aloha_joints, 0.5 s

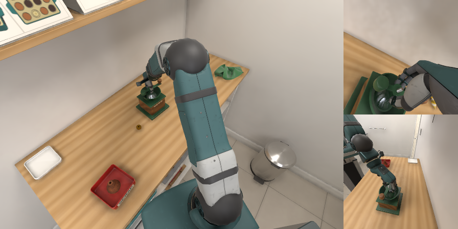R joints 1 39 94 10 -4, 703 1 161, 1 -4 -100, 100 4 0, 26, tips 15 23 124, 24 63 125, 6 63 126. Torso joints 737. Camera 11 145 803, 58 -23 -78, -37 -93 0
[0.019, 0.679, 1.635, 0.176, -0.069, 0.27, 0.015, 0.023, 0.124, 0.024, 0.063, 0.125, 0.006, 0.063, 0.126, 0.737]

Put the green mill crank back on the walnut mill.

[0.019, 0.674, 1.635, 0.182, -0.069, 0.38, 0.016, 0.016, 0.124, 0.025, 0.069, 0.125, 0.006, 0.069, 0.126, 0.737]
